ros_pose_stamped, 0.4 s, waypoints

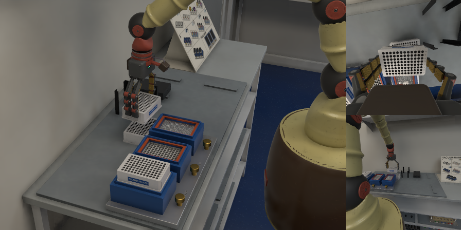R 628 -104 999, 1 0 -100, -34 -94 0, 123. Base. Camera 443 1133 1752, 5 -84 -53, -100 -8 3
pose: {position: {x: 0.6275, y: -0.1035, z: 0.9989}, orientation: {x: 0.985, y: -0.175, z: 0.005, w: 0.001}}
gripper: {position: 0.1230}
base: {forward: 0.0000, left: 0.0000, turn_left: 0.000}

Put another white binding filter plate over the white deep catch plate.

pose: {position: {x: 0.6006, y: -0.0461, z: 1.0177}, orientation: {x: 0.917, y: -0.398, z: 0.004, w: 0.002}}
gripper: {position: 0.1172}
base: {forward: 0.0000, left: 0.0001, turn_left: 0.000}
